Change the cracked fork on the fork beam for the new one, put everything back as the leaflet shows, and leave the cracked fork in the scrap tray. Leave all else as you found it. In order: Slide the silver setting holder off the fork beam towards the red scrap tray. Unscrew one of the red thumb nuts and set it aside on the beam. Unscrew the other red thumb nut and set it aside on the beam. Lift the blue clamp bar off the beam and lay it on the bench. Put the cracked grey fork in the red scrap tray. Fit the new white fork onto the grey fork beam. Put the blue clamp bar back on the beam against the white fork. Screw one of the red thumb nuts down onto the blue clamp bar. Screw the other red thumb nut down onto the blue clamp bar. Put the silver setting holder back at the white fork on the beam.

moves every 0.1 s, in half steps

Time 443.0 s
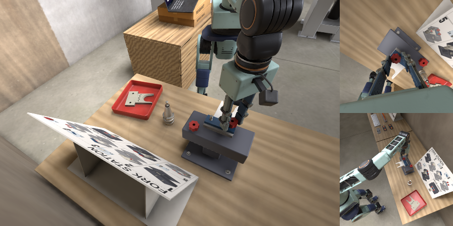C550 R537601324500600501408501460040e526520410

R500498500499504502500
R500498500499494502500
R500500500500456500500
R500500500500416500500
R500500500500398500500
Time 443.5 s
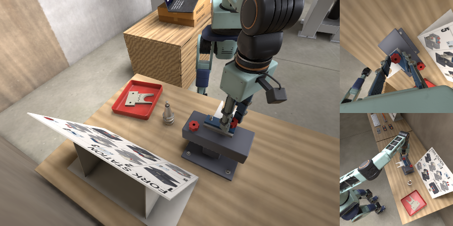C550 R537601324500600500424500435040e525520410

R500500500502392501500
R500500500502394501500
R500500500500394500500
R500500500500394500500
R500500500500394500500
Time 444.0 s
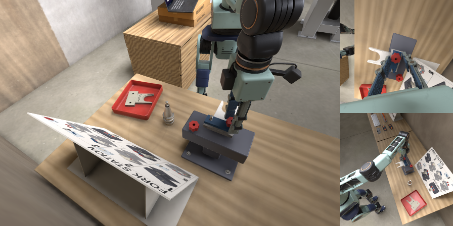C550 R537601324500600501504501400040e524523410

R501500498500394500500e494514499
R500500500500394500500
R500500500500392500500
R500500500499394502500
R500500500501394503500
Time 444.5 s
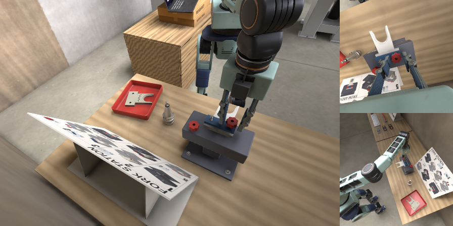C550 R537601324500600500591500458040e522526411

R500500500502392501500
R500500500500394500500
R498500499500394500500e493514501
R500498500500392500500
R500502500502392501500
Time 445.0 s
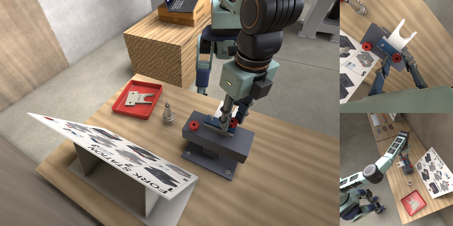C550 R537601324500600500589500545040e521528410

R500502500502394501500
R500500500500394500500
R500498500500394500500
R500498500500396500500
R503500499500392500500
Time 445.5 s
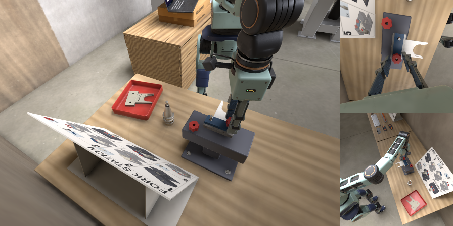C550 R537601324500600501501499600040e521530410

R500500500502392501500
R500500500502394501500e501512498
R500500500500394500500
R498502499500392500500
R500500500500394500500
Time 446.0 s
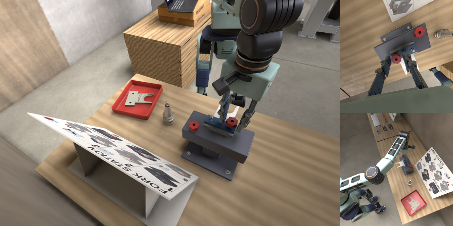C550 R537601324500600501416500554040e521532410

R503500499500394500500
R500500500499402502500
R498500499499438502500
R500500500502478501500
hold
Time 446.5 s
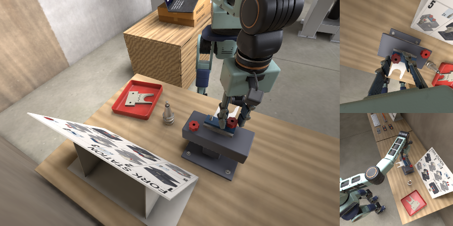C550 R537601324500600501401500489040e521533410

R500500500500500500480
hold
hold
hold
hold
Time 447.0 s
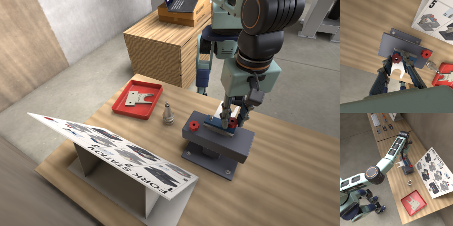C550 R538601324500600501401500489030e521533410

hold
hold
hold
R498500499500546500500
R498500499500590500500e499504502
R498500499500606500500
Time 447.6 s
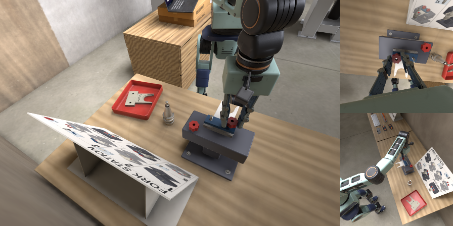C550 R538601324500600501401500512030e521533410

R498500499500606500500
R498500499500608500500
R500500500498608499500
R500500500498606499500
R501500498498608499500
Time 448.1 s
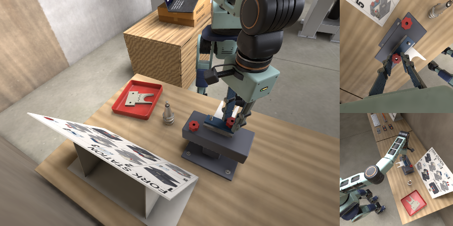C550 R537601324500600501465499594030e521531410

R501500498498606499500
R501500498498606499500
R501500498498608499500
R502500496497608501500e500498500
R500500496497606501500
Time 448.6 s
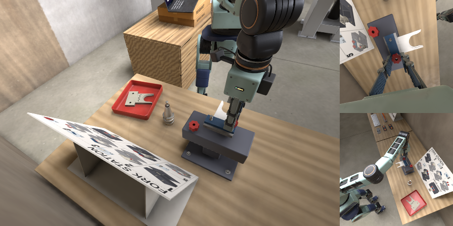C550 R537601324500600501561499579030e522529410

R500500496497606501500
R500500496497608501500
R500500496497606501500
R500500496497606501500
R498500495497608501500
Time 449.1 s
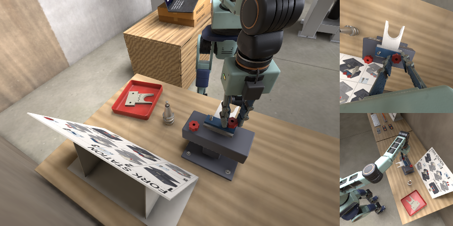C550 R538601324500600501600500493030e522527410

R498500495497608501500
R498500495497608501500
R498502495499606502500e504494502
R497502497499606502500
R495502496499606502500
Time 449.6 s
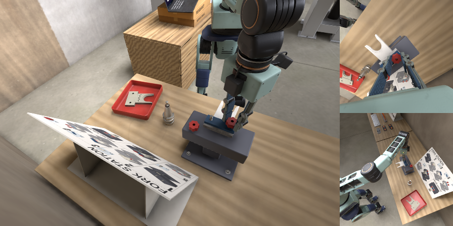C550 R538601324501600501548501412030e523525410

R495502496499608502500
R495502497499606502500
R496502498499608502500
R496502498499608502500
R496502498499608502500e504494502
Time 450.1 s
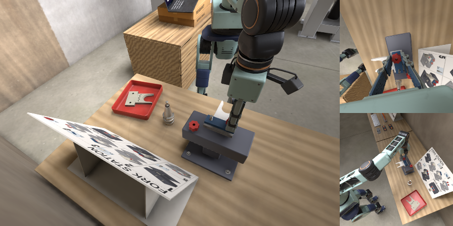C550 R538601324500600501451501413030e525521410

R496502500499608502500
R496502500500600500510
R496502500500562500500
R498500499499522502500
hold
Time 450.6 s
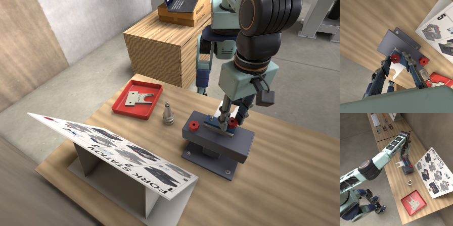C550 R537601324500600501407501463040e526520410

R502500501500492500500
R500502500500454500500
R500500500500414500500
R502500501500396500500
R500500500500394500500
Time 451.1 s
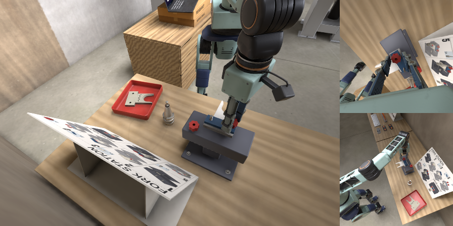C550 R538601324500600501431501428040e525521410

R500500500500394500500
R498500499500394500500
R500500500502394501500
R500500500501394503500
R503500499500394500500e493514501
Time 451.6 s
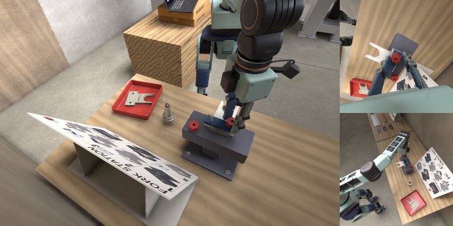C550 R537601324500600501533501406040e524524410

R500500500500394500500
R498500499500394500500
R500500500500392500500
R500500500500394500500
R500502500500394500500
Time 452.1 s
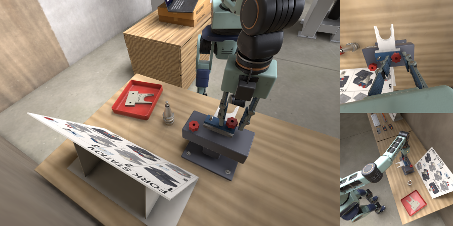C550 R537601324500600501597500476040e522527410

R500500500500392500500
R500500500499392502500
R500500500499394502500
R500500500502394501500e498514499
R500500500502394501500
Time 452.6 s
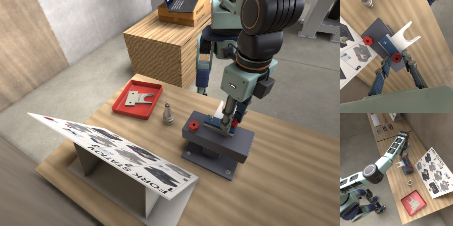C550 R537601324500600500572500569040e522529410

R500502500502394501500
R500500500500394500500
R500500500500392500500
R498500499500394500500
R500500500502394501500
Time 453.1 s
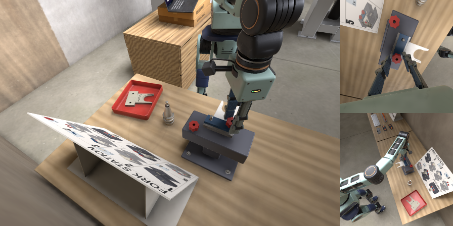C550 R537601324500600500490500599040e521531410

R500500500502394501500
R502500501500392500500
R500500500500392500500e496512500
R500500500500394500500
R501500498502394501500
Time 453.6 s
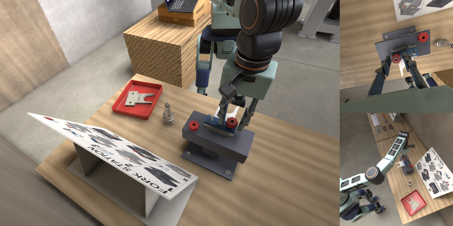C550 R537601324500600500411500545040e520533410

R500500500501400503500
R500500500500438500500
R499500502500478500500
R500500500
R500500500500500500481
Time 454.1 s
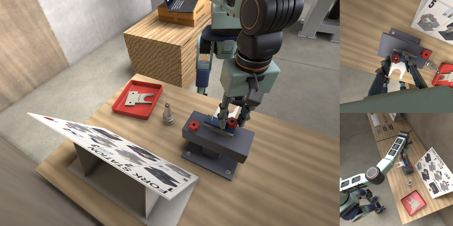C550 R537601324500600501401500489040e520533410

R500500500
hold
hold
hold
hold
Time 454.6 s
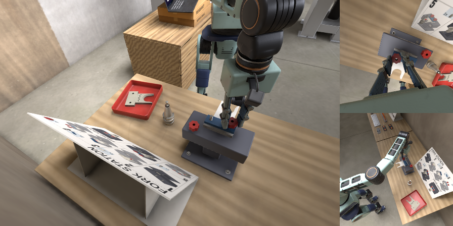C550 R538601324500600501401501489029e520533410

hold
hold
R498500499500544500500
R498500499500590500500
R498500499500606500500
R498500499500606500500e499502502
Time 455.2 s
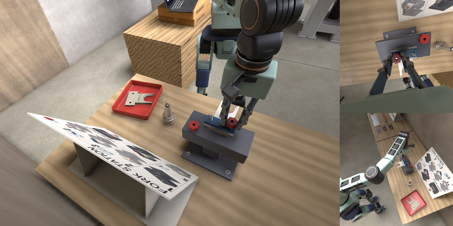C550 R538601324500600501413500549029e521532410

R498500499500608500500
R500500500500608500500
R500500500500606500500
R501500498498606499500
R501500498498606499500
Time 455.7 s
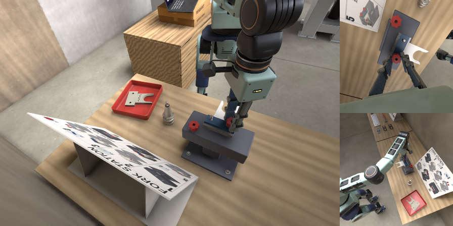C550 R537601324500600501484499599029e521531410

R501500498500608500500
R501500498498608499500
R499500497497608501500
R500500496498606499500e501500498
R500500496498606499500
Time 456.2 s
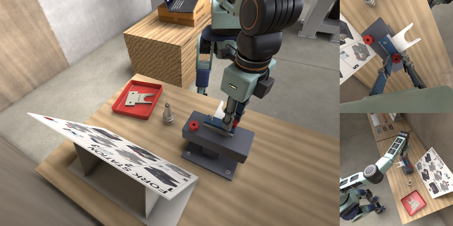C550 R537601324500600501575499566029e521529410

R500500496497606501500
R500500496497606501500
R500500496497608501500
R498500495497606501500
R498500495497606501500
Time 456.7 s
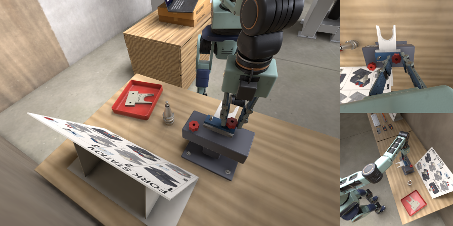C550 R538601324500600501593500464029e522527410

R498500495497608501500
R498500495499608502500
R497500497499606502500
R497500497499606502500e502496501
R497500497499608502500
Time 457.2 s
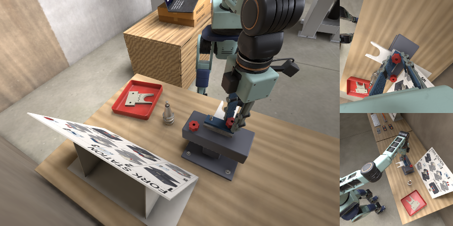C550 R538601324500600501529501404029e523524410

R496500498499606502500
R496500498499608502500
R496500498499608502500
R496500498499608502500
R496502498499606502500
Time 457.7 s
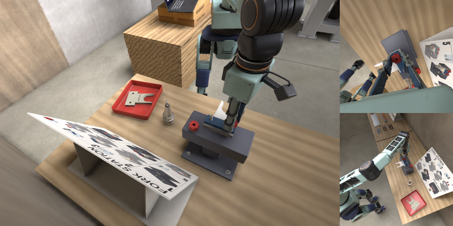C550 R538601324501600501435501424029e525522410

R496502500499598502510
R496500500499562502500
R498500499
hold
R502502501500492500500
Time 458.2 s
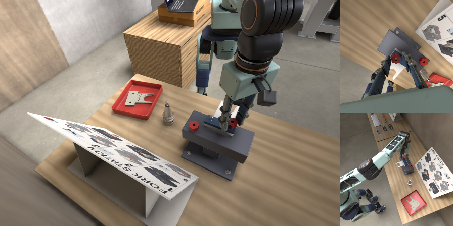C550 R537601324500600501408500461039e526520410

R500500500500456500500
R500500500500416500500
R500500500500398500500
R500500500500392500500
R500500500500394500500e489518499
